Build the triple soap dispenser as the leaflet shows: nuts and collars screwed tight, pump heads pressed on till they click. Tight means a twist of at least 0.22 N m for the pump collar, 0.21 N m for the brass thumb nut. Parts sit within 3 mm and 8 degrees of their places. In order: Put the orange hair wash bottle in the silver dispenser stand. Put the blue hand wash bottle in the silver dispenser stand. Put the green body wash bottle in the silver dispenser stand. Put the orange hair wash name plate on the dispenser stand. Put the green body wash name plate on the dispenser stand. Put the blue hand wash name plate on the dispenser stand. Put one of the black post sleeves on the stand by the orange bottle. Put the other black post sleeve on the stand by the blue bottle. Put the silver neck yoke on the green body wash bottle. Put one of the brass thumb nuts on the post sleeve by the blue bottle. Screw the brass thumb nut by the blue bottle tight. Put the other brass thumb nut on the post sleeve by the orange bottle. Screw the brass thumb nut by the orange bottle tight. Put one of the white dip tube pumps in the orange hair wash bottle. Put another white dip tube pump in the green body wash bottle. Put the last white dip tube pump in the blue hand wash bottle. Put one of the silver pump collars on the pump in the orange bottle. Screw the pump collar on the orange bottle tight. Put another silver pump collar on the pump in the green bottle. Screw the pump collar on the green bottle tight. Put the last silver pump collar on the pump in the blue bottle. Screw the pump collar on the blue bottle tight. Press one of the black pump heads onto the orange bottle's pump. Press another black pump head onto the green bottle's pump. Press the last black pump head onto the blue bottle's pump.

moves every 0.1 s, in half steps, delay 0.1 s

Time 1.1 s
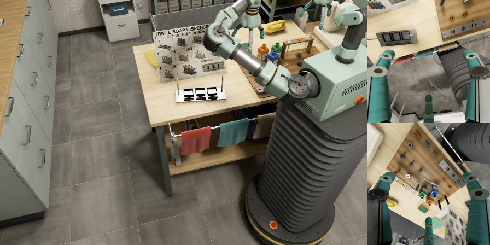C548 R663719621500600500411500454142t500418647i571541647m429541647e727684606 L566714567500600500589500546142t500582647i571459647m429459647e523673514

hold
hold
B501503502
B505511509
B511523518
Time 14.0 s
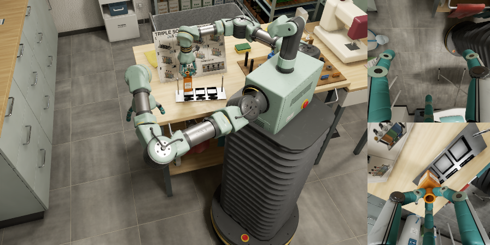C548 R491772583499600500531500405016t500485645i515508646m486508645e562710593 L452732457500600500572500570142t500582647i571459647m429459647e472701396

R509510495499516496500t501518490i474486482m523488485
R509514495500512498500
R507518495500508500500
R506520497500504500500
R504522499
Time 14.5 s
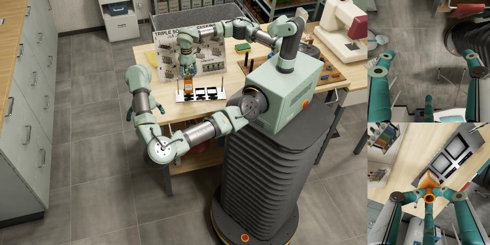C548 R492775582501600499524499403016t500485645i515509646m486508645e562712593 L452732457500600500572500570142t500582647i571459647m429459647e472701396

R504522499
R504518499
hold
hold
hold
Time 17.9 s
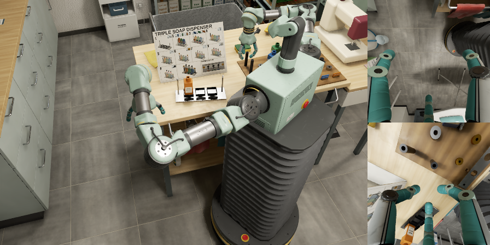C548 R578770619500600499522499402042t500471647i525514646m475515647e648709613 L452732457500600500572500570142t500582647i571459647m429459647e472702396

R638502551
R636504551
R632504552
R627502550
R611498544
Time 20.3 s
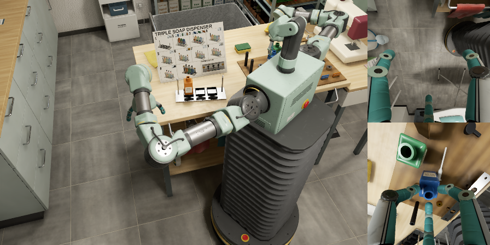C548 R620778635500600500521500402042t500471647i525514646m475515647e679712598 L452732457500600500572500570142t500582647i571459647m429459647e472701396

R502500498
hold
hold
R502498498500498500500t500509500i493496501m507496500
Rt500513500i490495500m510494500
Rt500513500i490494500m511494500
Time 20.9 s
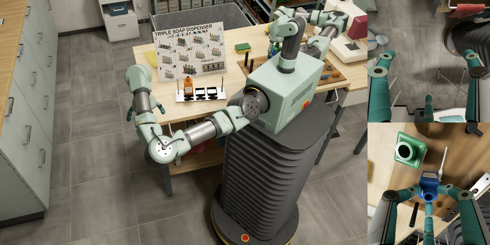C548 R620779635499600500522500402035t500475647i523513647m478513647e680712598 L452732457500600500572500570142t500582647i571459647m429459647e472701396

R499496496500500500500t500503499i496498499m504498499
Rt500509495i488493494m511493494
R499490496t500516491i480488488m519488488
R499470496t500521489i475485483m524486484
R499444496
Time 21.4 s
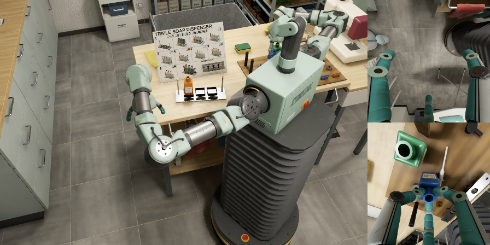C548 R620779635500600500522500402017t500484646i515509646m486508645e680712598 L452732457500600500572500570142t500582647i571459647m429459647e472701396

R489414489500496500500
R471392479500492500500
R443388465500484500500m522486485
R418392454500476500500e444468535
R402402444500470500500
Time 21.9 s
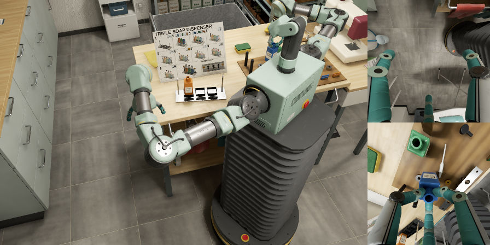C548 R615762632499600500527501404017t500484646i514509645m486509645e678710599 L453731457500600500572500570142t500582647i571459647m429459647e472701396

R396412441500468498500
R393426437500466498500
R389440436500464500500
R382456430498462500500i478484484
R377472423498462500500
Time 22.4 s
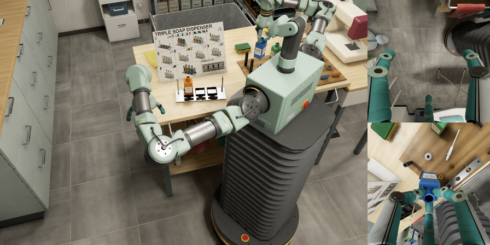C548 R593747621500600501548501412017t500484646i514509645m486509645e663702607 L452732457500600500572500570142t500582647i571459647m429459647e472701396

R373480420498462500500
R371484420500460500500
R369486420500460502500
R369486422500460502500
R371488424498460502500m521485485
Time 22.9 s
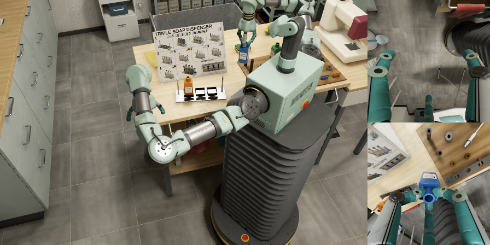C548 R568743606500600500569500428017t500484646i514509645m487509645e639698615 L452732457500600500572500570142t500582647i571459647m429459647e472701396

R372486426498460500500
R370486426500460500500
R366486426500460502500
R367494424500462502500
R376506427500464502500
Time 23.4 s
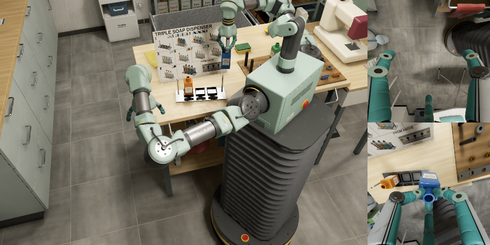C548 R541741591500600500586500449017t500484646i514509645m486508645e610694614 L452732457500600500572500570142t500582647i571459647m429459647e472702396

R404538442500472502500
R437566462500480502500
R471588479
R493594491
R503596496t500520489i478483485m520485486
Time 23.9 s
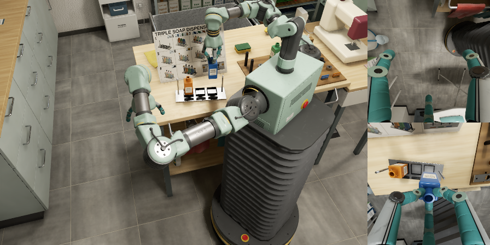C548 R525751582500600500593500463017t500484646i514509645m487508645e590697610 L452732457500600500572500570142t500582647i571459647m429459647e472701396

R508596497
R508590497
R506578497
R504554499
R504528499
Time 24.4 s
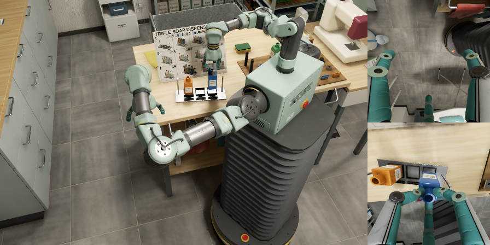C548 R526769582500600500593500464017t500484646i514509646m486508645e590709611 L452732457500600500572500570142t500582647i571459647m429459647e472702396

hold
Ri479483484
hold
hold
hold
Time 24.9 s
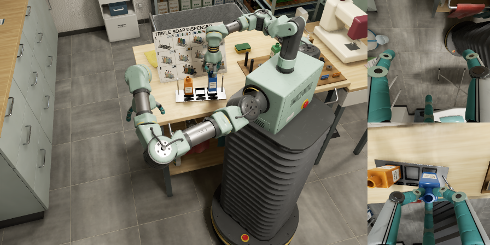C548 R526772582500600500593500464017t500484646i514508646m486508645e590712611 L452732457500600500572500570142t500582647i571459647m429459647e472702396

hold
R504498501
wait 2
R507508505
R507518507502502500500
R507524507
R504526503502502502500
R504526501
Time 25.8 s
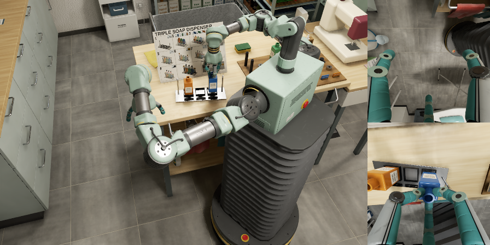C548 R526774583500600501593500463017t500484646i514508646m486508645e591713611 L452732457500600500572500570142t500582647i571459647m429459647e472702396

R504526499i479482484m519485487
R504518499
R502510498
hold
R502500500
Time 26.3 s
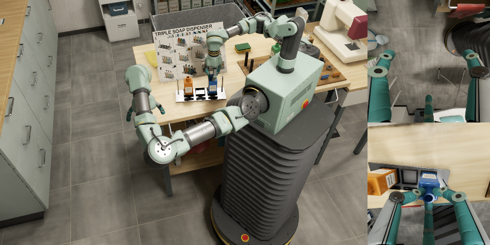C548 R526779583499600501593501463017t500484646i514508646m486508645e591716611 L452732457500600500572500570142t500582647i571459647m429459647e472702396

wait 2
R504498499
Rt500516492i483487489m515489491
Rt500506498i494495497m505496498
Rt500499500i501500500m499500500
R502498502t500498500i502501500m498501500
R502496502t500497500i503501500m497502500
R502476502t500497500i503502500m497502500
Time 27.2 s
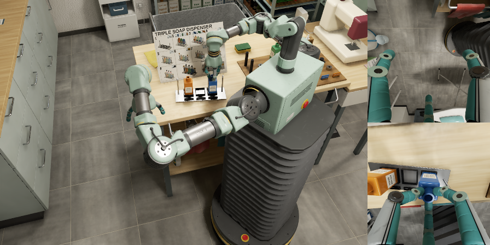C548 R526779583499600501593501463021t500481647i516509646m484509646e591716611 L452732457500600500572500570142t500582647i571459647m429459647e472702396

R504456501t500490499i508505500m492505500
R506444501t500492500m492505501
R511448505
R526460517i503502501
R546474532t500499500
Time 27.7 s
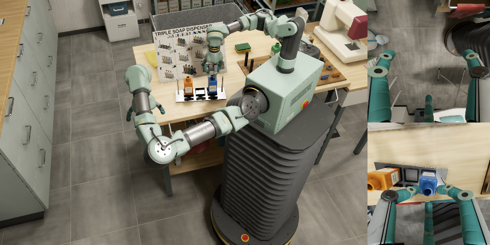C548 R527772583499600501593501463040t500472647i524514646m476514647e592712611 L452732457500600500572500570142t500582647i571459647m429459647e472702396

R575486551500498500500
R601494566
R617494576
R625494581500498498500
R623490579500496498500
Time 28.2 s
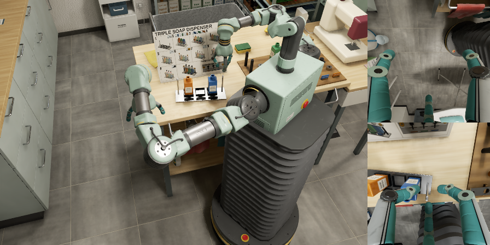C548 R545769596499600501593501464042t500471646i525515647m475514647e613709616 L452732457500600500572500570142t500582647i571459647m429459647e472702396

R619490578
R619492580
R621494581500498500500
R624498583500498500500
R624502585
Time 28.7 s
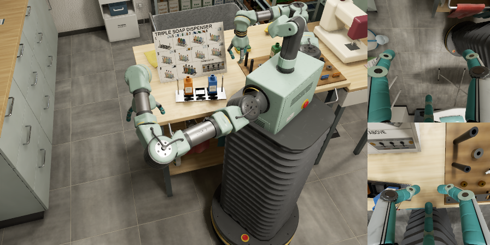C548 R566768611499600501594501465042t500471646i525515647m475514647e634707616 L452732457500600500572500570142t500582647i571459647m429459647e472702396

R624504585500496500500
R622502585
R622502585
R622504585500498498500
R622504585500498498500
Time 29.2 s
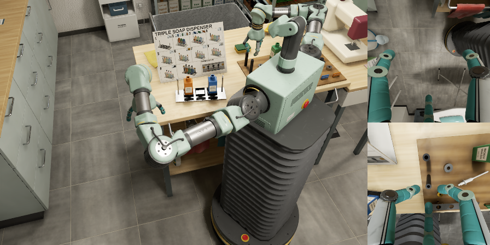C548 R590769628499600501594501467042t500471646i525515647m475514647e657708611 L452732457500600500572500570142t500582647i571459647m429459647e472702396

R620502585
R620502585500496500500
R618504586
R616502586
R611500581500498498500
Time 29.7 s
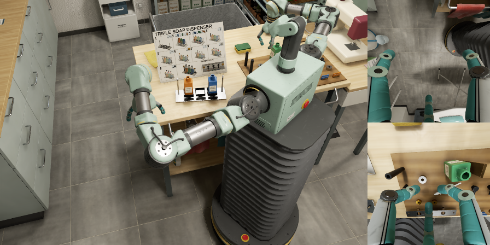C548 R613770645499600500595501469042t500471646i525515647m475514647e670709604 L452732457500600500572500570142t500582647i571459647m429459647e472701396

R597498568500498498500
R579498550
R550498530
hold
hold
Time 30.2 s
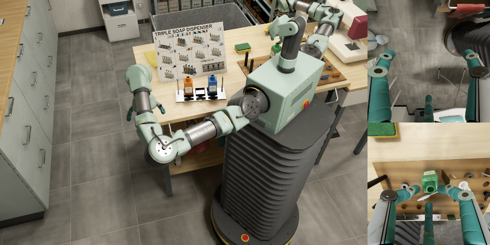C548 R629770656500600499595500470042t500471646i525515647m475514647e674709602 L453732457500600500572500570142t500582647i571459647m429459647e472701396

hold
hold
hold
R502498498
hold
R499498496
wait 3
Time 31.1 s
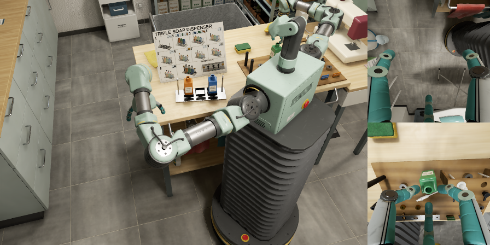C548 R629770656500600500595500470042t500471646i525515647m475514647e674709602 L453732457500600500572500570142t500582647i571459647m429459647e472701396

hold
R501516496
R503532494
R503546492
R503546492
R503532494
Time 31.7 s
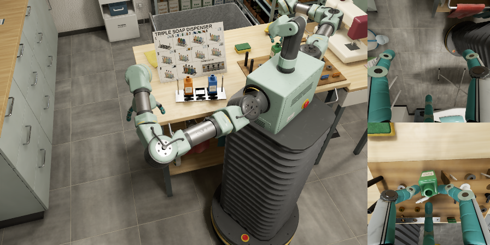C548 R629776656500600499595500470042t500471646i525515647m475514647e674710602 L452732457500600500572500570142t500582647i571459647m429459647e472701396

hold
hold
hold
R500498498
hold
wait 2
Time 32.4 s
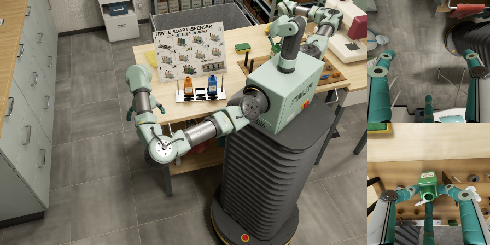C548 R630779655500600500595500470042t500471646i525515647m475514647e674711602 L453732457500600500572500570142t500582647i571459647m429459647e472701396

Rt500508500i492495500m508496500
R502498500500498500500t500512500i489494500m511494500
Rt500512500i489493500m511494500
R504498499t500502499i496498498m504498498
Rt500508496i488493494m511493494
R504496498t500516492i479488487m520488488
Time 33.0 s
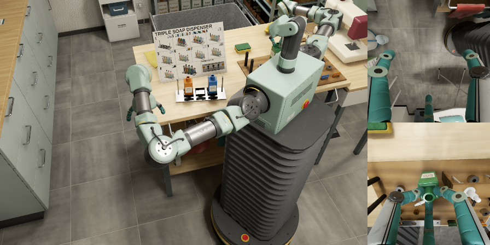C548 R630779656500600499596500471021t500481646i516509647m484509646e674711602 L453732457500600500572500570142t500582647i571459647m429459647e472701396

R501478496t500521489i474485483m525486484
R501458494t500517491i478487486m521489487
R495446493t500513494i483489490m516492491
R487446490500496502500
R465446478500490500500
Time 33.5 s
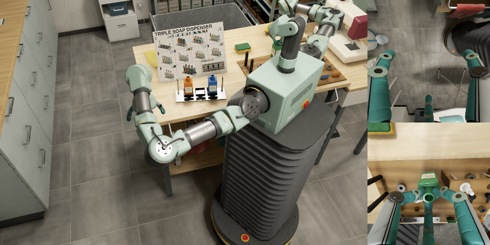C548 R630774655500600500596500471017t500483645i515509646m486507645e675711601 L453732457500600500572500570142t500582647i571459647m429459647e472701396

R443444463500482500500
R419434450502476500500
R406426440500472500500e466472518
R399422436500468500500
R395420433500468500500
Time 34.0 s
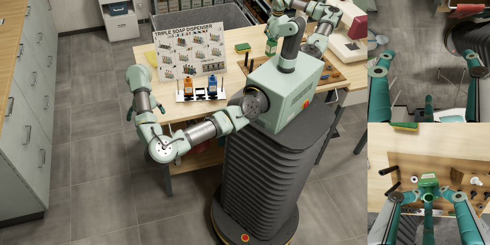C548 R616762647500600500599500484017t500483646i515508646m486507645e672708603 L453732457500600500572500570142t500582647i571459647m429459647e472701396

R394420431500466500500
R392422429500466500500
R388432426500464500500m516493491
R381446422498464500500
R377464421498464500500
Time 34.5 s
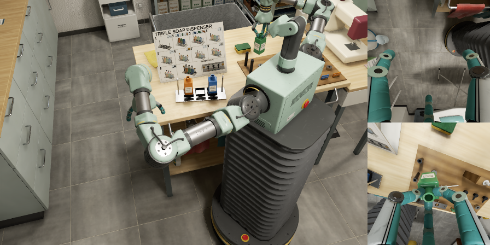C548 R595748634500600501600500507017t500483646i515508646m486507645e661701608 L452732457500600500572500570142t500582647i571459647m429459647e472701396

R373476421500462500500
R373486420500462500500
R372490418500462500500
R372490418498462500500
R374488417498462502500
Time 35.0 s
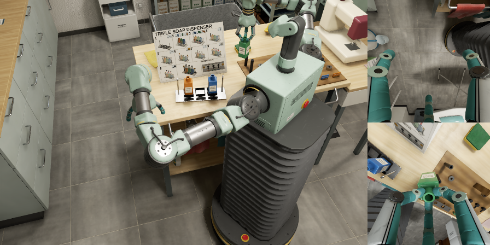C548 R570744619501600500595499532017t500483646i515508646m486507645e641696614 L452732457500600500572500570142t500582647i571459647m429459647e472701396

R378488417498462502500
R380490417500462502500
R382492414500462502500
R382492414500462500500
R380492417500462500500i482488489m516494492
